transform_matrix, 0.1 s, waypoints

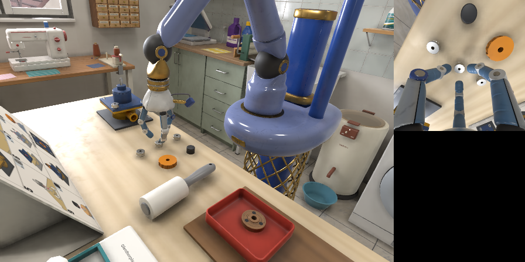R 455 -93 43, 0 0 -100, 97 24 0, 36, tips 0 -26 146, 22 12 146, -23 13 146. Base. Camera 801 448 410, -60 -64 -48, -75 65 6
matrix: -0.241 0.970 0.000 0.455 0.970 0.241 -0.002 -0.093 -0.002 -0.001 -1.000 0.043; gripper: 0.036; thumb: 0.000 -0.026 0.146; index: 0.022 0.012 0.146; middle: -0.023 0.013 0.146
base: 0.000 0.000 0.000

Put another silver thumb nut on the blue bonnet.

matrix: -0.241 0.970 0.000 0.455 0.970 0.241 -0.002 -0.094 -0.002 -0.001 -1.000 0.029; index: 0.023 0.013 0.146; middle: -0.023 0.012 0.147
base: 0.000 -0.001 0.000
